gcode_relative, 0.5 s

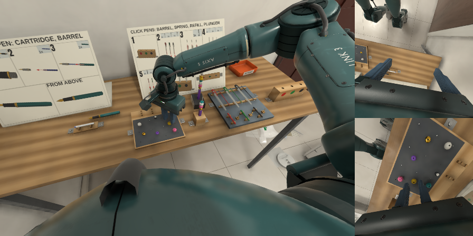R 447 -88 48, 0 -1 -100, 76 65 0, 24. L 311 365 288, 0 0 -100, 0 100 0, 110. Base. Head -16 51. Camera 103 -21 476, 61 -18 -77, -28 -96 0

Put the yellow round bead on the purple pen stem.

T1 G91 G1 X-0.6 Y1.3 Z-22.0
